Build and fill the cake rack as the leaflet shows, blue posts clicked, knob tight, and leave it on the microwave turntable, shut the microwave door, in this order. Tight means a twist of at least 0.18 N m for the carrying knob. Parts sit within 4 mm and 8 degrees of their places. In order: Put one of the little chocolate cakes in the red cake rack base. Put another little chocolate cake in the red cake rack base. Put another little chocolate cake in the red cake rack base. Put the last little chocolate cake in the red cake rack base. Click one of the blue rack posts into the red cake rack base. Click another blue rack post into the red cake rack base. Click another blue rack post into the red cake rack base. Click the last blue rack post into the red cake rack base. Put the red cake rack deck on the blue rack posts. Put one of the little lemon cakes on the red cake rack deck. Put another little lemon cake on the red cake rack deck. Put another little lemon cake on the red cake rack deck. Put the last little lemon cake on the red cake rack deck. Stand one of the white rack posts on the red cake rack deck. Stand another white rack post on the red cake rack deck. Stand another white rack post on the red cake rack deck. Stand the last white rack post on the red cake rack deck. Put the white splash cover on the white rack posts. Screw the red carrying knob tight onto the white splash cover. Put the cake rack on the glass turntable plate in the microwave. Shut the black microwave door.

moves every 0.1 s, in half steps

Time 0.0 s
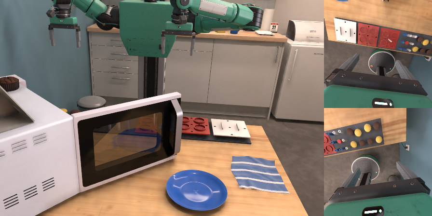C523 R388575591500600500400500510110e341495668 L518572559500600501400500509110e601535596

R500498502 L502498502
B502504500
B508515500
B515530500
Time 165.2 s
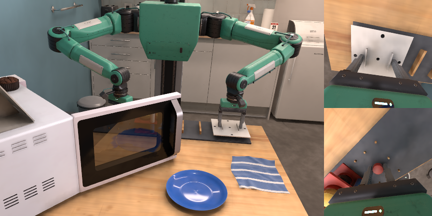C523 R456653557500600500418500557031e379568600 L582651548500600500400500508077e653564599

R500498502500500500467 L500498502500500500460
L500498502500500500490
R500496502 L500496502500500500490
R498484502 L498484502500500500490
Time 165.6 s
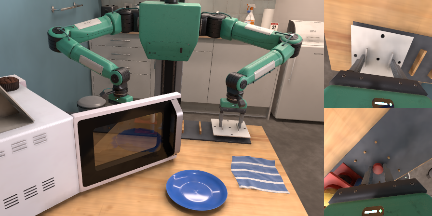C523 R456653557500600500418500557030e379568600 L582650548500600500400500508075e653564599

R496466502 L496466500
R488438504 L484444503
R476420507e479454515 L466430505
R454416510 L436436508
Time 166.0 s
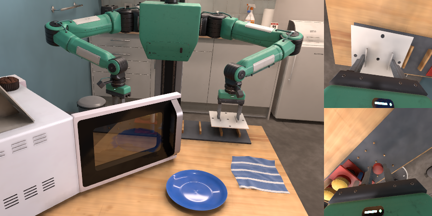C523 R453639557500600499418501557030e375562603 L577639548500600500400500508075e653561599

R434422514 L414452507e458486445
R426428515500498500500 L404460507
R430434515 L404462509
R448450512 L404462509
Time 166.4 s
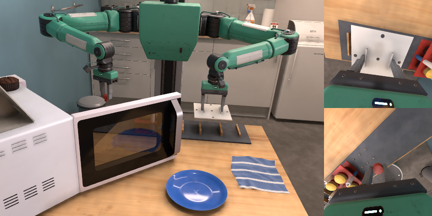C523 R438624560501600499418501557030e365554615 L557630550501600500400501508075e643558587

R468468507 L404464509
R486484504 L404468507
R496494502 L404476509
L404482509e424494449
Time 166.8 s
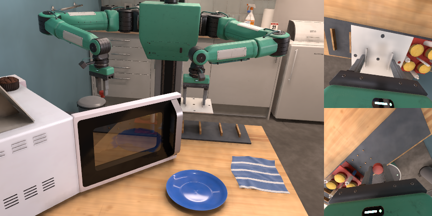C523 R435621561500600500418500557030e363552619 L537625552501600500400501508075e628558575

L410488509e424496455
L432494508e443498468
L458496505e463502481
L480498503
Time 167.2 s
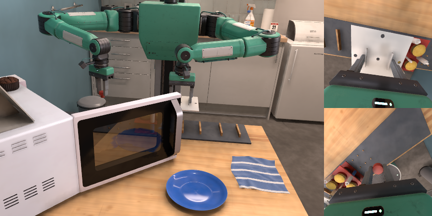C523 R435621561500600500418501557030e363553619 L524624553501600500400501508075e615557568

hold
hold
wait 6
L504498502
R502498502
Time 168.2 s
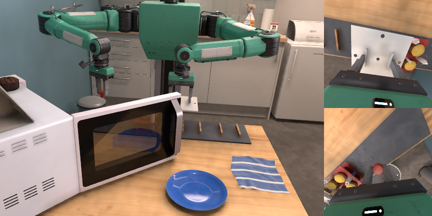C523 R435622561500600500418500557030e363552619 L524624553501600500400501508075e615557568

L504498502
hold
hold
L490498502
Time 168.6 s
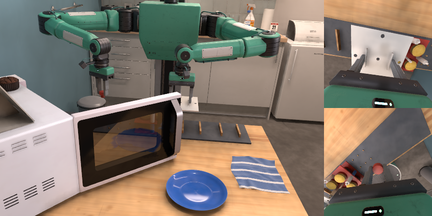C523 R435622561500600500418500557030e363552619 L524624553501600500400501508075e615557568

L474498505
L454498506
L438498506
L428498505
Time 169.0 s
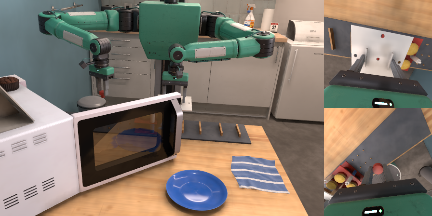C523 R435622561500600500418500557030e363552619 L515624554501600500400501508075e607558564

L426498507
L428498507
L432498506498500502500
L452502506
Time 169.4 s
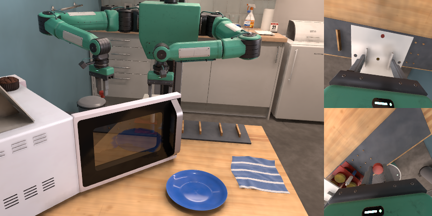C523 R435622561500600500418500557030e363552619 L499624555501600500400501508075e591559561

L474506503
L492506500
L498502502
hold
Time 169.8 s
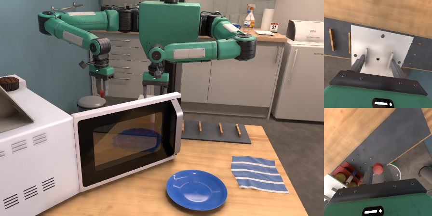C523 R435622561500600500418500557030e363552619 L495625555500600500400500508075e588560560

hold
hold
hold
L504500502502500500500
L504502502
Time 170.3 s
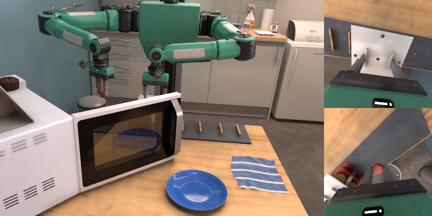C523 R435622561500600500418501557030e363552619 L495626555500600500400500508075e588560560

L502506502
L502508502
L502510502
L502510502
